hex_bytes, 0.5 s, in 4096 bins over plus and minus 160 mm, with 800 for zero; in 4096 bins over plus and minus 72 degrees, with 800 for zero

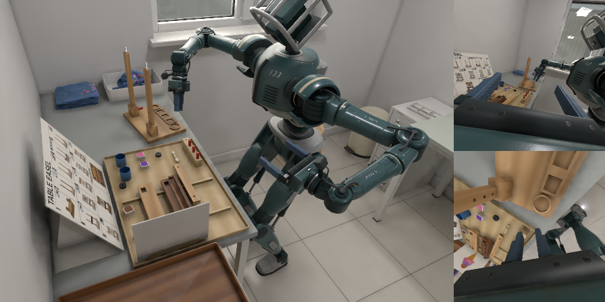R -166 746 1256, -1 92 -39, 36 37 86, 24. L 177 574 746, -71 -14 69, 70 0 71, 110. Base. Camera 876, 4 61 79, 100 -6 0

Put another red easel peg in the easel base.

6726838DD7FE6FD9D1C7C800800800800800800000800800800
